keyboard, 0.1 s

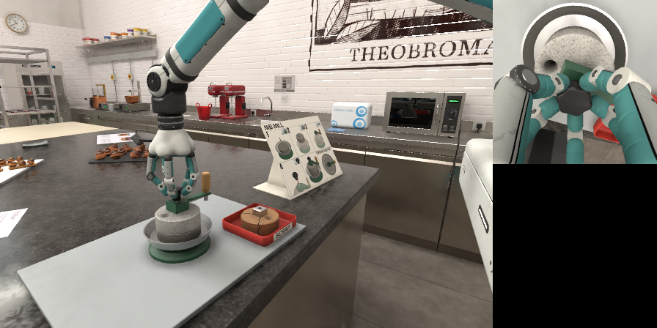R -173 245 648, 0 100 0, 95 0 32, 29, tips 0 -23 146, 21 -7 147, 13 18 147, -13 18 147, -22 -7 146. Camera 411, 0 27 96, 100 1 0

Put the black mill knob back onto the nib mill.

> a1 e1 x15
